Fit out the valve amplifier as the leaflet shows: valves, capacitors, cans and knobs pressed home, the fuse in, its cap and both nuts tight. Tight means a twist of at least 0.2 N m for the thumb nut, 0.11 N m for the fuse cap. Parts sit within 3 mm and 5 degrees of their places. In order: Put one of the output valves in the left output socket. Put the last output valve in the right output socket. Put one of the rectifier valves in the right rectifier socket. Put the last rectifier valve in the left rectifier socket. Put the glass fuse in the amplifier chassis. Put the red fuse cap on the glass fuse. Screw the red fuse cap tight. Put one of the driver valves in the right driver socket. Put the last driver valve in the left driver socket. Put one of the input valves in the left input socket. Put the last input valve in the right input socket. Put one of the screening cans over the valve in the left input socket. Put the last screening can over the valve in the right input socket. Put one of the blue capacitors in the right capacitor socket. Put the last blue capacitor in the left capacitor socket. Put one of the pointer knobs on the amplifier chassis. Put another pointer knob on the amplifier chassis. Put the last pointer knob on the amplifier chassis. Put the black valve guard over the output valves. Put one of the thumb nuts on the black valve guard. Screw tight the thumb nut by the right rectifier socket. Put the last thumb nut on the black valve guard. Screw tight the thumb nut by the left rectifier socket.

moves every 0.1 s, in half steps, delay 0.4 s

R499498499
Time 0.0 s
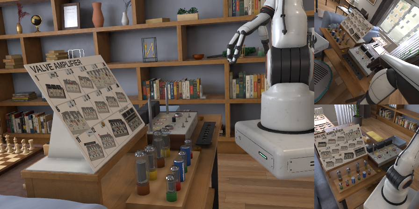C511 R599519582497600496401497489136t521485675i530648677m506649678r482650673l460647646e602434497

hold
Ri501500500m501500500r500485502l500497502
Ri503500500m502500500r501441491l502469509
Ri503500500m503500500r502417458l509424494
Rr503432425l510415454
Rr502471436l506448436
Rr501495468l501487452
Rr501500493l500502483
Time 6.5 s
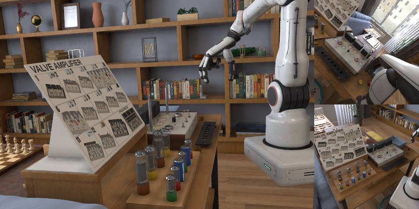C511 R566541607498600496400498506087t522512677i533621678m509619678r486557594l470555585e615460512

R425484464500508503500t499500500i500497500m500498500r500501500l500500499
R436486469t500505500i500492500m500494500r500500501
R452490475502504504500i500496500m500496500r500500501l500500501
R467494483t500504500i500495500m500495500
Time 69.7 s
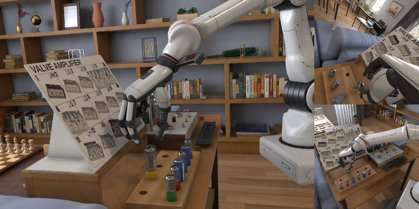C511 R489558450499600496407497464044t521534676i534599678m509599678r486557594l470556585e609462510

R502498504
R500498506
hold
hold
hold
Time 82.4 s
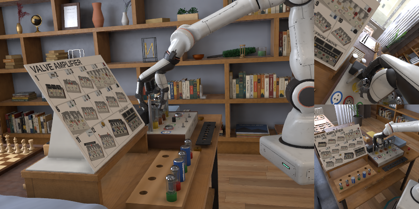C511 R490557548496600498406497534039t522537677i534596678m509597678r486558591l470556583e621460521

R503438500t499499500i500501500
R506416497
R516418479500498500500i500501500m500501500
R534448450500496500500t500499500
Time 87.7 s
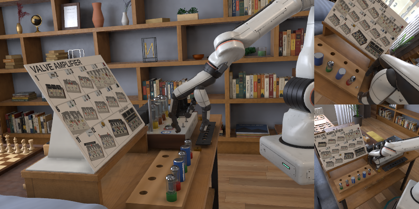C511 R520567497496600497403497525038t521524677i522604678m509562606r486557594l470555585e646461525

R500528503t500509500i500494500
R501524501t500504500i500494500
R500516500t500504500
R500510500t500506498i500492498m500500499r500500499l501500499
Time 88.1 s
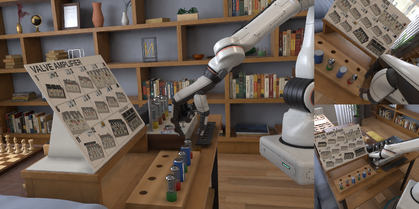C511 R520572497496600497403497525020t522537677i522594678m509562606r486557594l470555585e644461524

Rt500502500i500499500m500501500r499500500l501500500
Rm500501500
R501500501m500500501
hold
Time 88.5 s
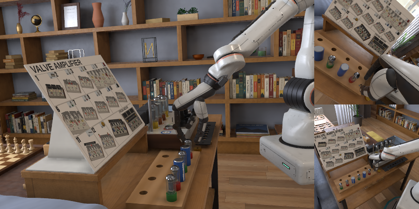C511 R520577497496600497403497525009t522544677i522587678m509562606r486557594l470555585e641460523

Rt500501500i500499500
R500508503
R500516503t500502499i500498499
R501520501t500502500i500499500
R501520501t499500500i500499500
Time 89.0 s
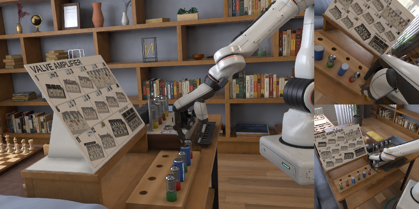C511 R520577497496600497403497525008t522545677i522587679m509562606r485557594l470555585e641460523

R500520500t500503499i500496499m500500498r500500499l500500499
R499518501t500501500i500499500m500500499r501500500l500501500
R500514500i500501500l500501500
R501512501m500500501l500500501
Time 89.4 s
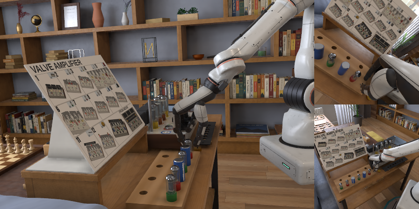C511 R520580498496600497403497525005t522547676i522585678m509562606r485557594l470555585e639460522

hold
R501504501
hold
hold
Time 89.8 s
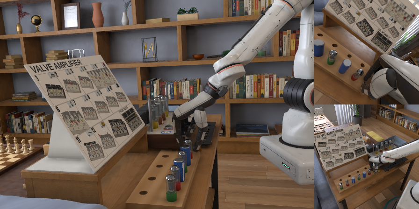C511 R520584498496600497403497525003t521549676i523584678m509562605r486557594l470556585e636460521

Rt500505500i500497500
hold
Rt500506500i500496500
Rt500507499i500496500
Rt500508499i500496500
Rt500508499i500496500
Rt500504499i500499500
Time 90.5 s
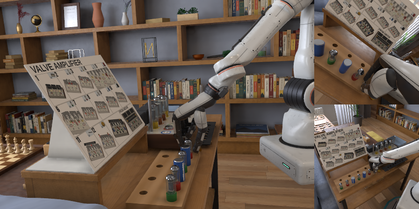C511 R520585497496600497403497525001t521550677i523582678m509562606r486557594l469555585e636460521

R500502503t501505498i501497499m500500499r499501499l501500499
R500498503t501508497i501493497m500499495r500500496l501500496
R500492503r500500496
R501486501m500500495r500500496l501501496
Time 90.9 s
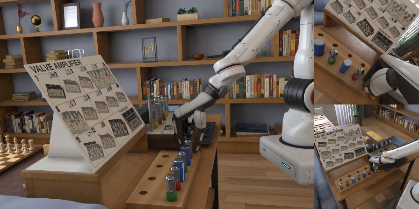C511 R520585497496600497403497525000t521554677i523578678m509562606r486557594l469555585e636460521

R501482501t501504499i501496499m500500495r500500496l501501496
R500482500r500501496
R499480501m500501497l500501497
R500478503t500504499i500496499r499502498l500501499
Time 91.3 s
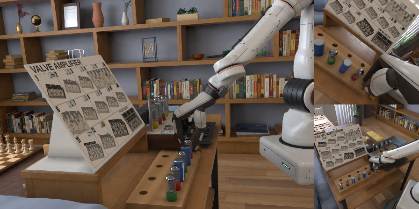C511 R520584498496600497403497525000t521555677i523578678m509561602r486557591l470556582e636460522

R501476501
R500478500
R500482500
hold
